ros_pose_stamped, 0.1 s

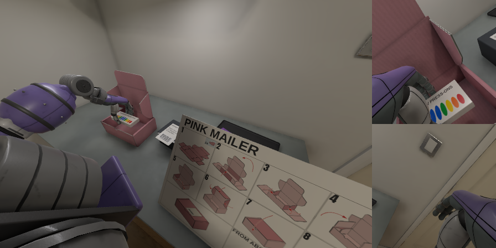R 531 -192 1106, 17 2 -99, 98 9 17, 80, tips 15 -1 124, 21 94 125, 4 95 125, -12 95 122. L 259 611 877, 0 0 -100, -95 -33 0, 50, tips 15 -12 124, 21 -77 126, 4 -77 125, -13 -76 121. Base. Head 49 40. Camera 165 64 1238, 50 57 -65, 75 -66 0
right_pose: {position: {x: 0.5308, y: -0.1925, z: 1.1059}, orientation: {x: 0.673, y: 0.734, z: 0.064, w: 0.058}}
right_gripper: {position: 0.0801}
right_thumb: {thumb_x: 0.0145, thumb_y: -0.0006, thumb_z: 0.1240}
right_index: {index_x: 0.0213, index_y: 0.0943, index_z: 0.1250}
right_middle: {middle_x: 0.0041, middle_y: 0.0946, middle_z: 0.1251}
right_ring: {ring_x: -0.0122, ring_y: 0.0946, ring_z: 0.1218}
left_pose: {position: {x: 0.2589, y: 0.6113, z: 0.8774}, orientation: {x: 0.814, y: -0.581, z: 0.000, w: 0.002}}
left_gripper: {position: 0.0499}
left_thumb: {thumb_x: 0.0149, thumb_y: -0.0120, thumb_z: 0.1244}
left_index: {index_x: 0.0215, index_y: -0.0770, index_z: 0.1257}
left_middle: {middle_x: 0.0037, middle_y: -0.0768, middle_z: 0.1252}
left_ring: {ring_x: -0.0126, ring_y: -0.0763, ring_z: 0.1214}
base: {forward: 0.0000, left: 0.0000, turn_left: 0.000}
head: {pan: 0.850, tilt: 0.701}

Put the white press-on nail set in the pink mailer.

right_thumb: {thumb_x: 0.0146, thumb_y: -0.0006, thumb_z: 0.1240}
right_index: {index_x: 0.0213, index_y: 0.0945, index_z: 0.1250}
right_middle: {middle_x: 0.0041, middle_y: 0.0947, middle_z: 0.1251}
right_ring: {ring_x: -0.0122, ring_y: 0.0948, ring_z: 0.1217}
left_pose: {position: {x: 0.2600, y: 0.6111, z: 0.8759}, orientation: {x: 0.814, y: -0.580, z: 0.000, w: 0.000}}
left_gripper: {position: 0.0350}
left_thumb: {thumb_x: 0.0159, thumb_y: -0.0353, thumb_z: 0.1206}
left_index: {index_x: 0.0212, index_y: -0.0648, index_z: 0.1236}
left_middle: {middle_x: 0.0038, middle_y: -0.0716, middle_z: 0.1241}
left_ring: {ring_x: -0.0124, ring_y: -0.0734, ring_z: 0.1208}
base: {forward: -0.0001, left: -0.0001, turn_left: 0.000}
